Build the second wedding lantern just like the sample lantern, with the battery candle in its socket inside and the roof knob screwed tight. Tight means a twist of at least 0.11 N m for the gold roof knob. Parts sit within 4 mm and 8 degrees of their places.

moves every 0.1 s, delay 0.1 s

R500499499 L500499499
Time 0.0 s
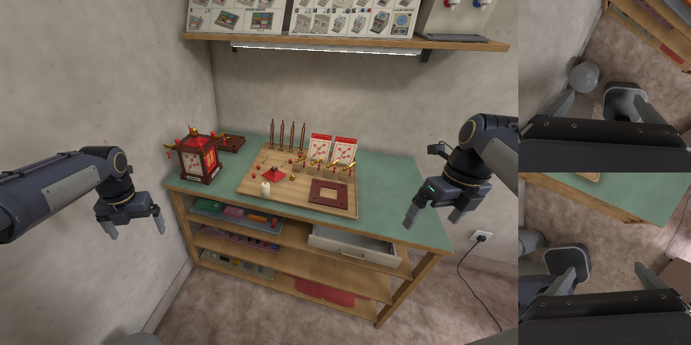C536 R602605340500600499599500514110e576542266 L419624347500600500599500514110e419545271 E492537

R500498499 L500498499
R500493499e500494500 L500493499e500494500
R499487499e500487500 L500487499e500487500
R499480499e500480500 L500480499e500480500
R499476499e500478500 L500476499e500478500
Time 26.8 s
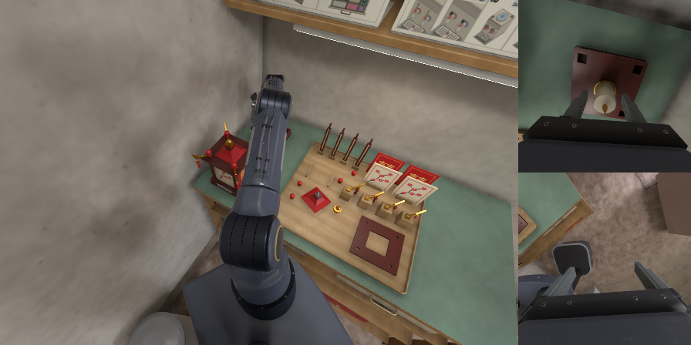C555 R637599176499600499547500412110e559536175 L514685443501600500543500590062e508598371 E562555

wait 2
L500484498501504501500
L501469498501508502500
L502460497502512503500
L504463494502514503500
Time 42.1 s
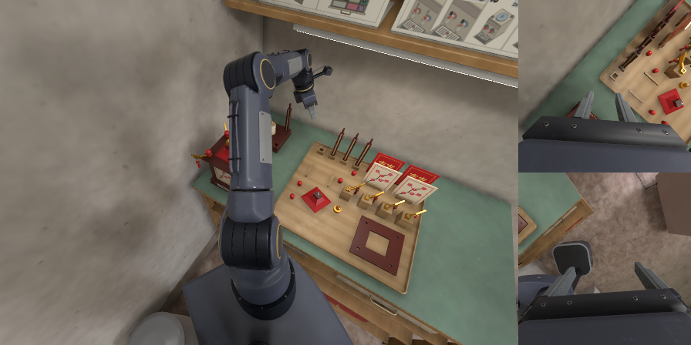C555 R637599176499600499547500412110e559536175 L554650428539592502506500400040e494571361 E562555

L521501488500519499500
L524501487499520498500
L525501486499520498500
L526502485500519499500
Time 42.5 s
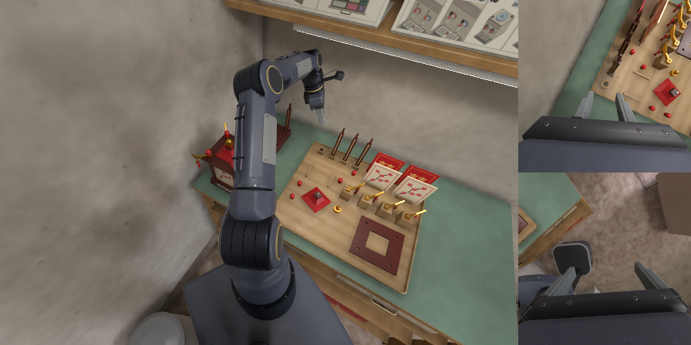C555 R637599176499600499547500412110e559536175 L564651423540591490478499403040e499577364 E562555

L528504484500519499500
L528510484500516499500
L526517485500513499500
L520516488500509499500
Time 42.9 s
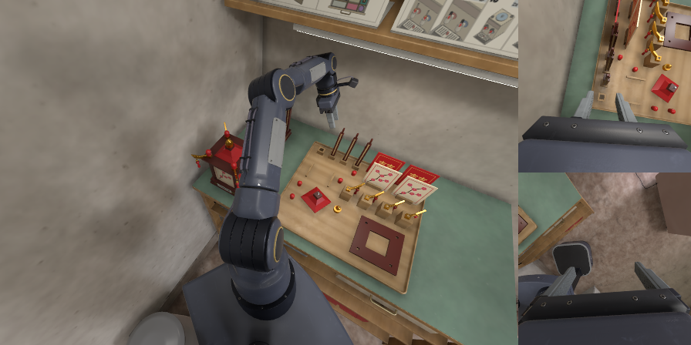C555 R637599176499600499547500412110e558536175 L575654417537591480454499411040e507583367 E562555

L513512491500505500500
L506505496501502500500
hold
hold
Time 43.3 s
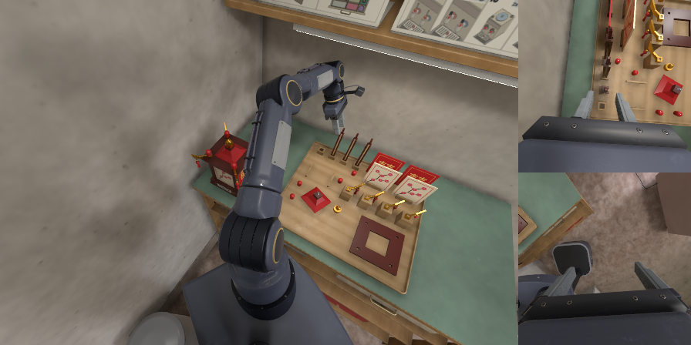C555 R636599176499600499547500412110e558536175 L580659415536591478448500415040e511587367 E562555

hold
L499499499
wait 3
L501503498
L503508497
L506514495
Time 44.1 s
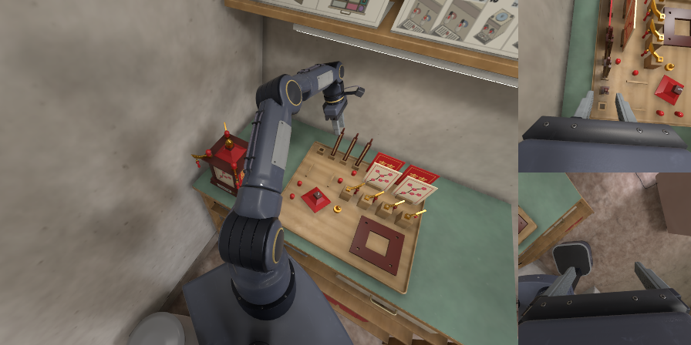C555 R637599176499600499547500412110e558536175 L581660414536591478448500414040e511587367 E562555

L507516495
L507517494
L506517494
L506515494
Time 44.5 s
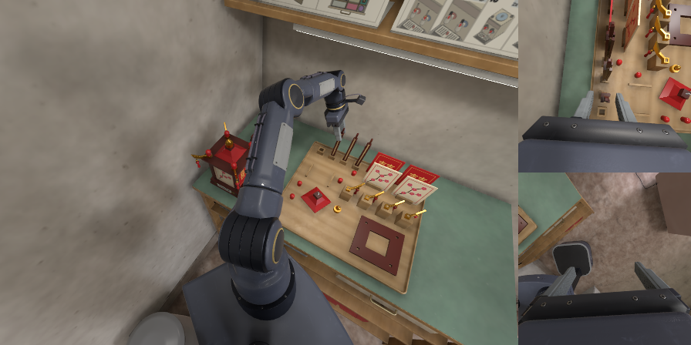C555 R637599176499600499547500412110e558536175 L584667412536591478448500414040e513590368 E562555

L505512495
L504508496
L502505498
hold
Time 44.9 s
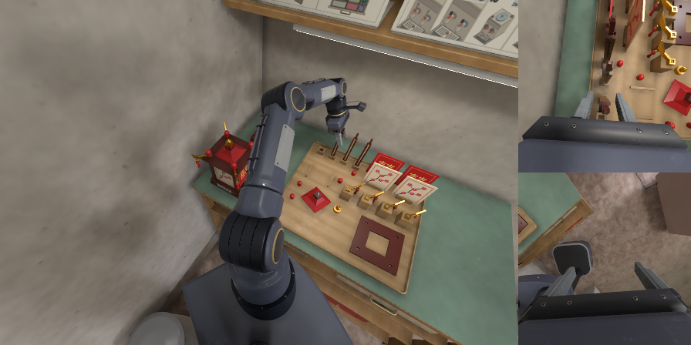C555 R637599176499600499547500412110e558536175 L586672411536591478448500414040e514592368 E562555

hold
hold
L500499499500500500460
hold
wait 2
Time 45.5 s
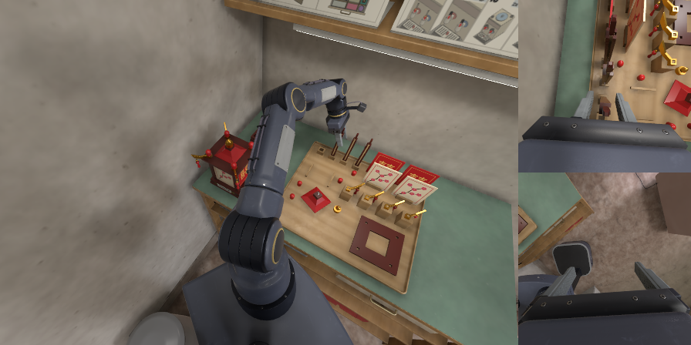C555 R637599176499600499547500412110e558536175 L586672411536591478448500414036e515593368 E562555

hold
hold
hold
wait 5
L499486499
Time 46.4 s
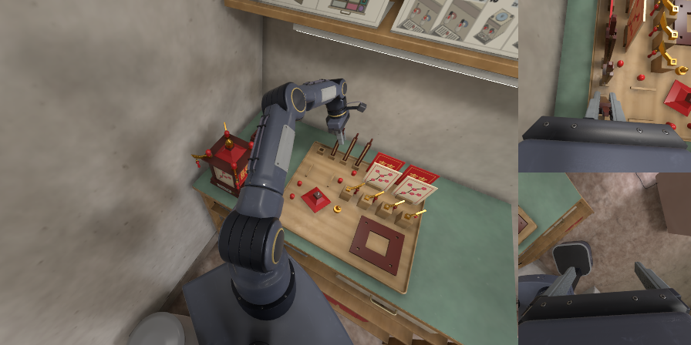C555 R637599176499600499547500412110e558536175 L586672411536591478448500414016e515593368 E562555

L498473500
L492467502500493500500
L484471506500486500500
L470476512500482500500
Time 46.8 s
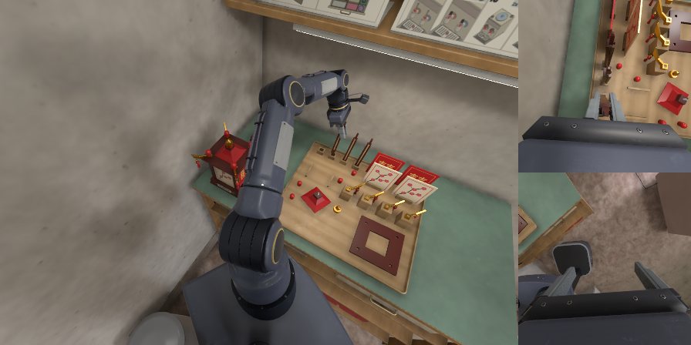C555 R636599176499600499547500412110e558536175 L584663412537591480454500411016e513588367 E562555

L460478516500481500500
L457483517499481500500
L457485517500480500500
L461487515500480500500
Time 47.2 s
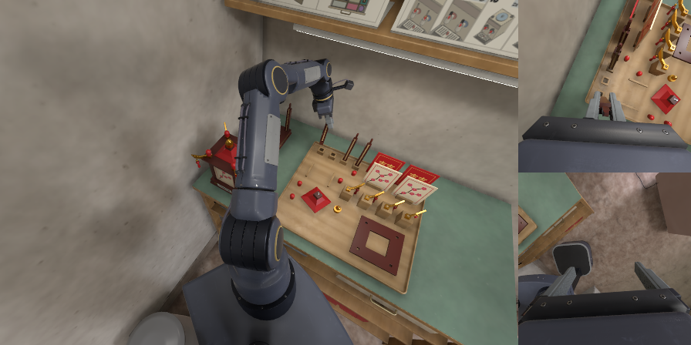C555 R637599176499600499547500412110e559536175 L569655418541591491480500402016e502576364 E562555

L466487512500480500500
L469489510500481500500e481484490
L469490510500480500500
L469491510500480500500
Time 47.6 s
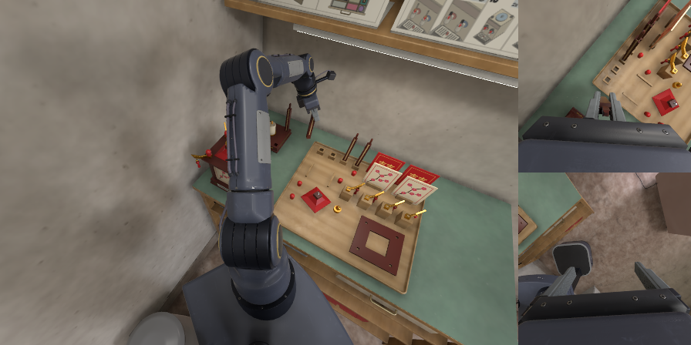C555 R637600176499600499547500412110e559536175 L555650424542591503508500400016e493569360 E562555

L469491510500480500500
L470493511500481500500
L469493513500480500500
L469495516500480500500
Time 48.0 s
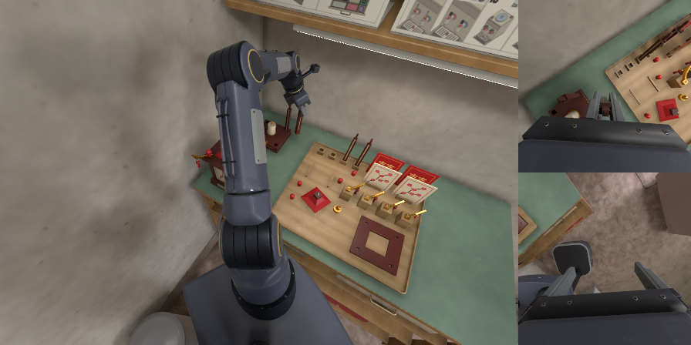C555 R637600176499600499547500412110e559536175 L542647428540591515536499407016e488563355 E562555

L468495520501480500500
L468496525500480500500
L469496530500480500500
L469498535500480501500
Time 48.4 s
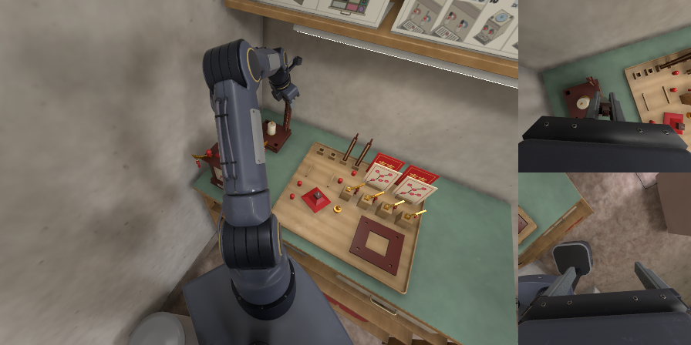C555 R637600176499600500547500412110e559536175 L529646437534591525561499420016e487561354 E562555

L469499539501480501500
L471501540500483500500
L473505541500486500500
L477514540500488500500
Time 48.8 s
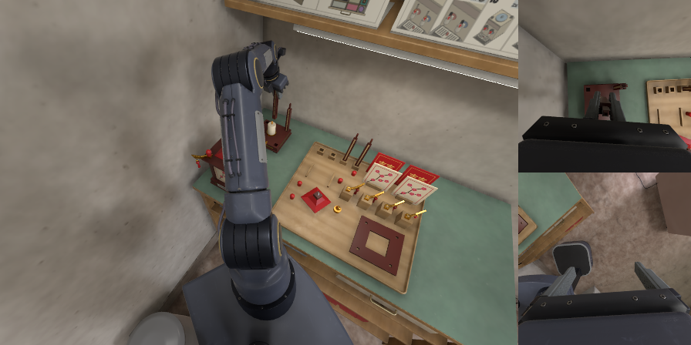C555 R637600176499600500547500412110e559536175 L517646454526591533579499439016e488568359 E562555

L484523534501492499500
L490529522501495499500
L495530510
L498525503
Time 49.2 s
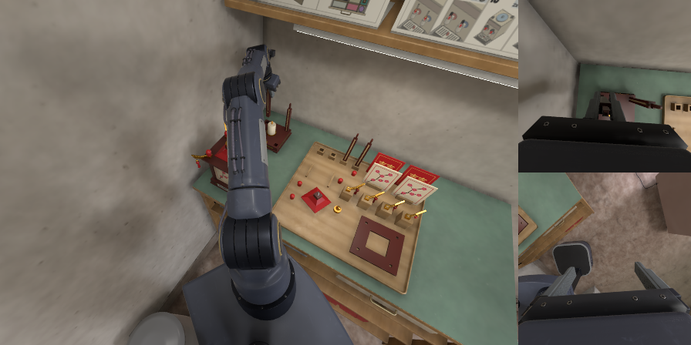C555 R637600176499600499547500412110e559536175 L511656465523591535585499448016e490585368 E562555

L499517500
L499508499
hold
hold
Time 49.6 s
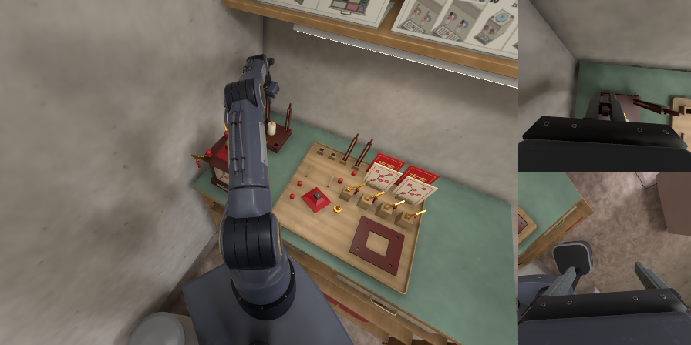C555 R637600176499600499547500412110e559536175 L511663466523591536585499448016e490590370 E562555

L500499498
hold
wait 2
L500500499500500501500
L500503499
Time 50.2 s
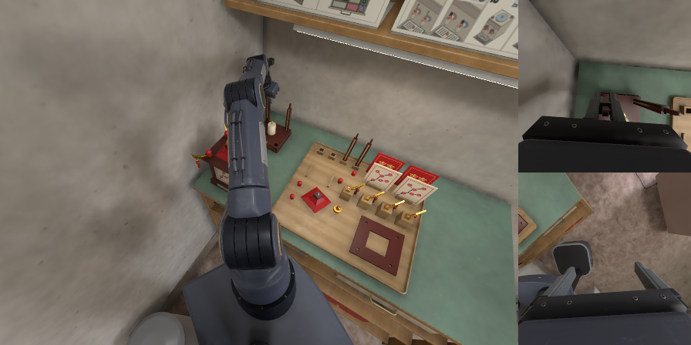C555 R637600176499600499547500412110e559536175 L511663466523591535585499448016e491590370 E562555

L500504498500500501500
L499503498
L499501499
L500501499
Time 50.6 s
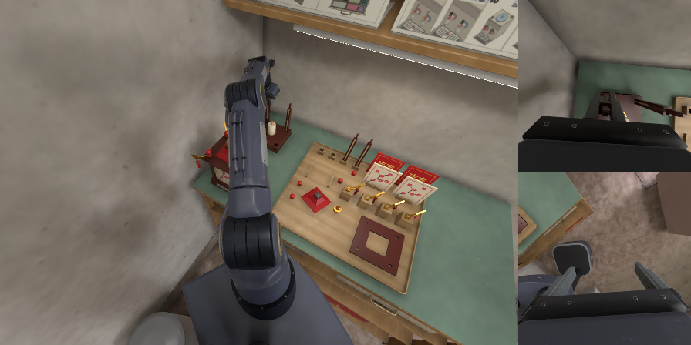C555 R637600176499600499547500412110e559536175 L511665466522591535585500448016e491590370 E562555

L500502499
L500502499
L499502499
hold
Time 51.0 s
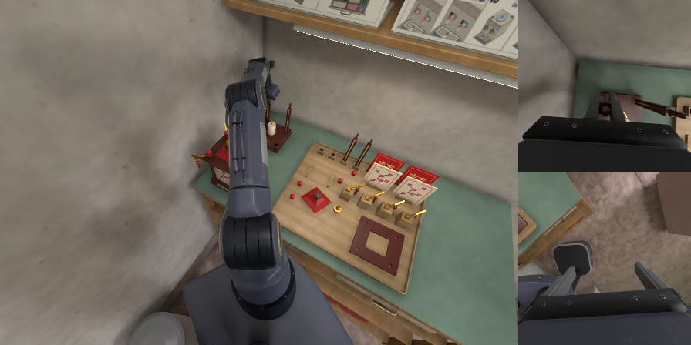C555 R637600176499600499547500412110e559536175 L511666466521591536585500448016e491591370 E562555

L500500498
hold
hold
L500499499
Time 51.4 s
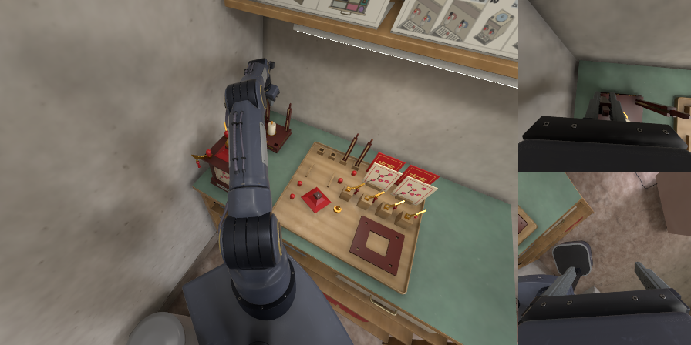C555 R637600176499600499547500412110e559536175 L511666466521591536585500448016e491591370 E562555

hold
hold
hold
L499500498
L499502498
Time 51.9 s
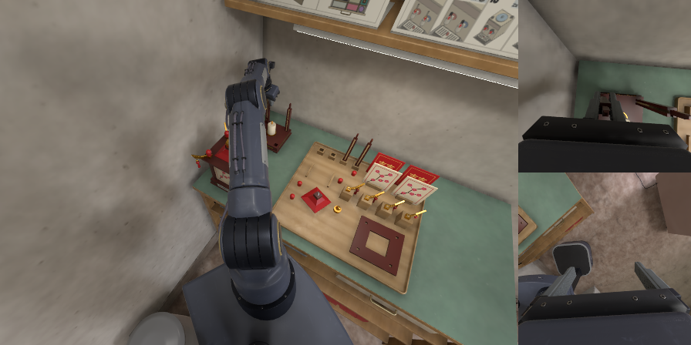C555 R637600176499600499547500412110e559536175 L511667466521591535585500448016e491591370 E562555

L499504499
L500505499
L500505499
L500504499
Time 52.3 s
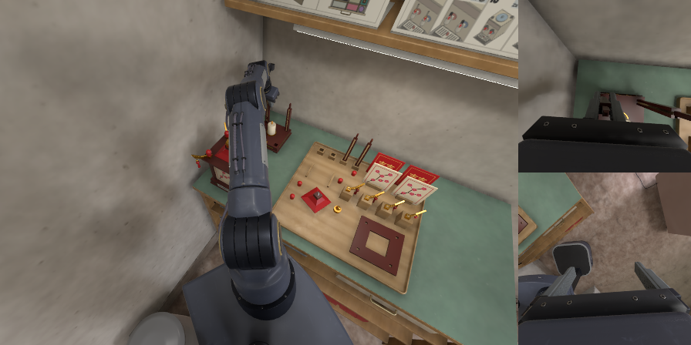C555 R637600176499600499547500412110e559536175 L511669466522591535585500448016e491592370 E562555

L500504499
L500504499
L500504498
L500504498
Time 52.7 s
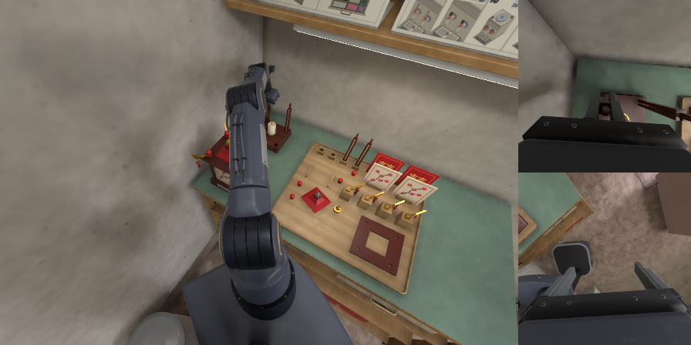C555 R637600176499600499547500412110e559536175 L511671466522591536585500448016e491594371 E562555

hold
hold
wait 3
L499502499
L499501499499500500524
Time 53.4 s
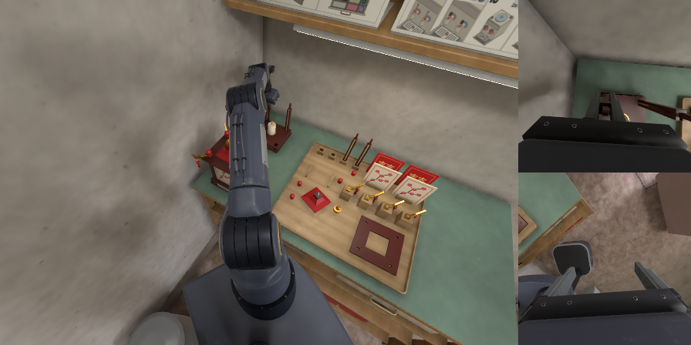C554 R637600176499600500547500412110e559536176 L511671466521591536585500448016e491594371 E562555

L499500498
hold
hold
hold
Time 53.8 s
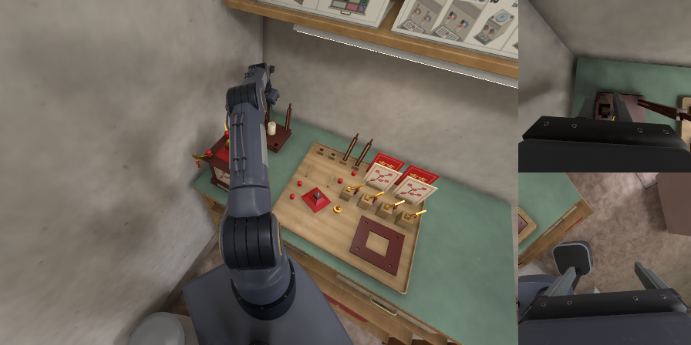C555 R637600176499600499547500412110e559536175 L511671466521591535585500448038e491594371 E562555

hold
hold
hold
hold
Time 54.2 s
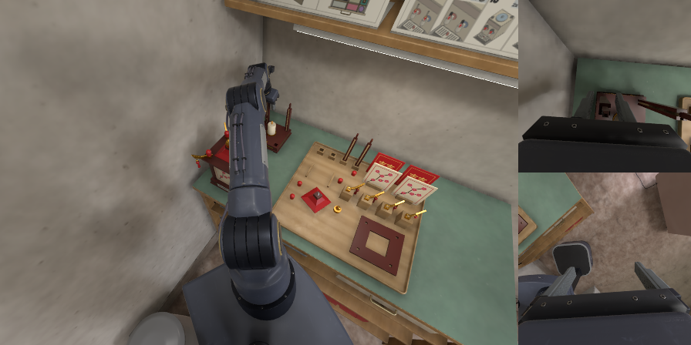C555 R637600176499600499547500412110e559536175 L511671466521591535585500448040e491594371 E562555

L500499499
L498491497501501500500
L495476491
L491461486501502499500
L490454482500503499500
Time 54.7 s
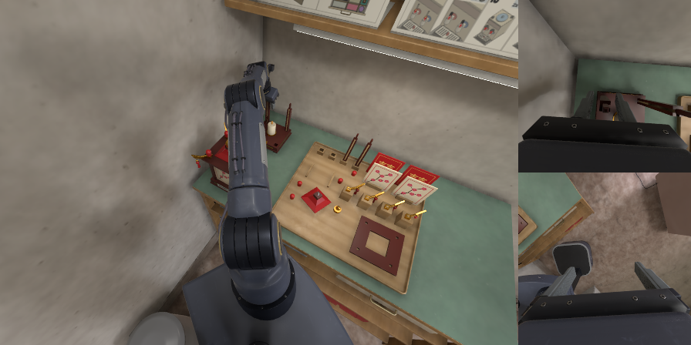C555 R637600176499600499547500412110e559536175 L510667465522591535585500447040e490589369 E562555

L493460479499506500500
L501474477499512501500
L510486474498518502500
L521492470498520502500
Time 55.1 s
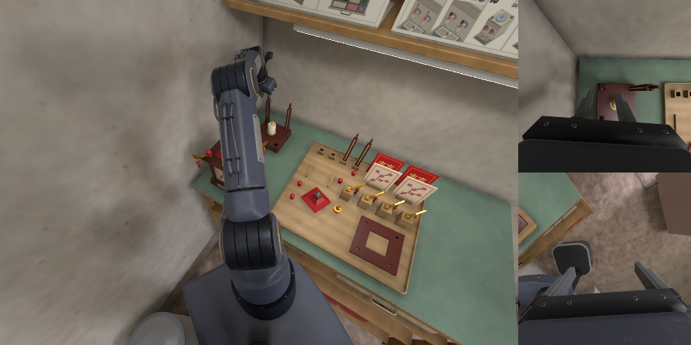C555 R637600176499600499547500412110e559536175 L508652457525591533579500439040e485575363 E562555

L530493466498520502500
L537494464498520502500
L539495466498521502500
L537498470498521502500
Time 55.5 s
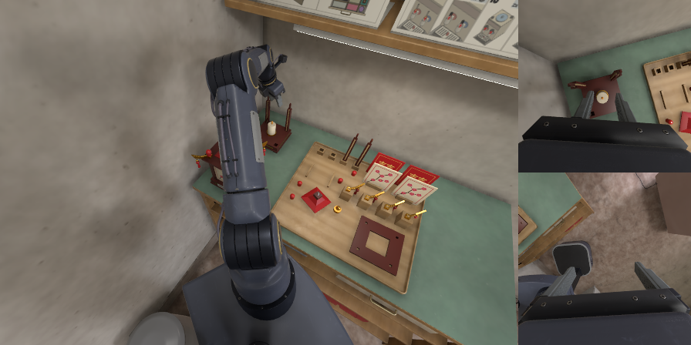C555 R637600176499600499547500412110e559536175 L520649444530593523559501419040e486568359 E562555

L536499474498520502500
L534500477499520502500
L535500478500520502500
L536500480500520502500
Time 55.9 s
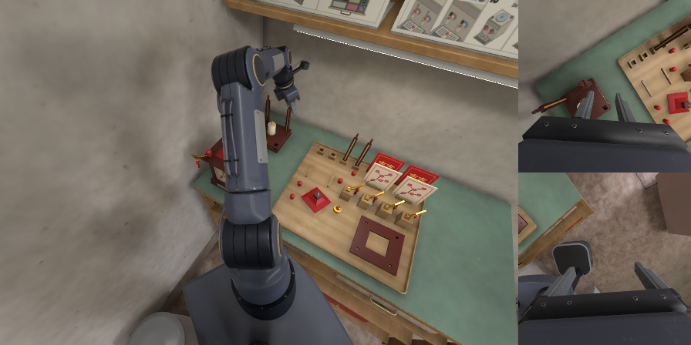C555 R637600176499600499547500412110e559536175 L535649434532594512533500406040e490566358 E562555

L538500480499521502500
L538501480499521502500e514510507
L539501480500520501500e516510506
L540501480500520501500e520511505
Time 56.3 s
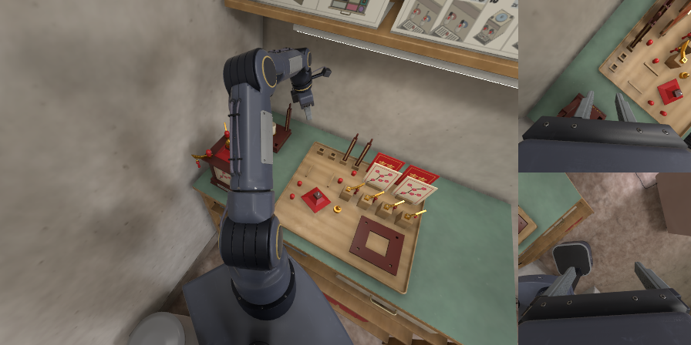C555 R637600176499600499547500412110e559536175 L550650426531595502504500400040e495569360 E562555

L542501479500520502500e525512505
L546501478500520503500
L549502478501520502500
L554503477501520502500
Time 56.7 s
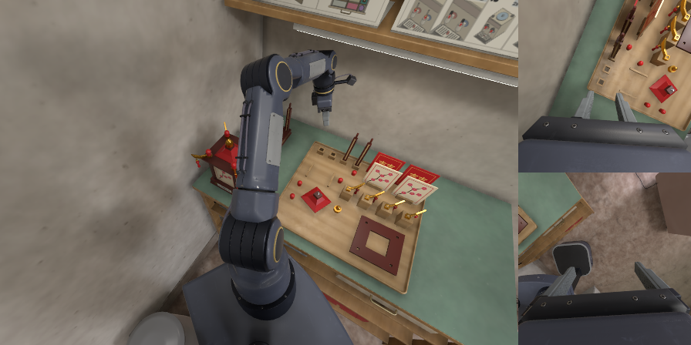C555 R637599176499600499547500412110e559536175 L568650418528596493476500403040e505573362 E562555

L549507479501517502500
L541511481500513501500
L528514485500509500500
L517513490500505500500
